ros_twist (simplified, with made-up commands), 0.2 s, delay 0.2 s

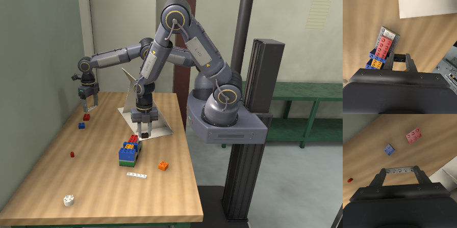R 683 -94 917, 0 0 -100, -38 -92 0, 79. L 391 150 896, -1 0 -100, -97 -23 1, 31. Base. Camera 347 1070 1439, -7 -90 -43, -100 6 4

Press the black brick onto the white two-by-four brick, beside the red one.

right_twist: {linear: {x: 0.000, y: 0.000, z: 0.000}, angular: {x: 0.00, y: 0.00, z: 0.00}}
right_gripper: {position: 0.069}
left_twist: {linear: {x: 0.076, y: -0.081, z: 0.006}, angular: {x: -0.03, y: 0.02, z: -0.64}}
left_gripper: {position: 0.000}
cmd_vel: {linear: {x: 0.000, y: 0.000}, angular: {z: 0.00}}
